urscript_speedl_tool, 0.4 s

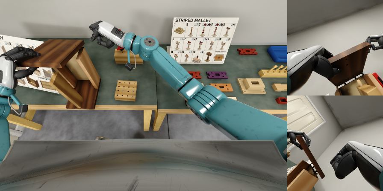R -198 326 424, -84 47 28, -45 -88 15, 0, tips 21 44 80, 18 46 124, 6 44 74. L -396 344 342, 44 32 84, -1 94 -35, 11, tips 16 -31 124, 21 -57 125, 3 -58 125. Base. Head 0 62. Camera 1479, 0 88 47, 100 0 0

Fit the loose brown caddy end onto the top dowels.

speedl(in_tool([0.000, 0.000, 0.000, 0.00, 0.00, 0.00]), a=5) # right
rq_move(255) # right
set_thumb([0.000, 0.000, 0.000]) # right
set_index([0.000, 0.000, 0.000]) # right
set_middle([0.000, 0.000, 0.000]) # right
speedl(in_tool([0.004, 0.040, -0.005, 0.23, 0.01, 0.11]), a=5) # left
rq_move(255) # left
set_thumb([0.000, 0.000, 0.000]) # left
set_index([0.000, 0.000, 0.000]) # left
set_middle([0.000, 0.000, 0.000]) # left
set_base([0.000, 0.000, 0.000])
set_head([0.00, 0.00])
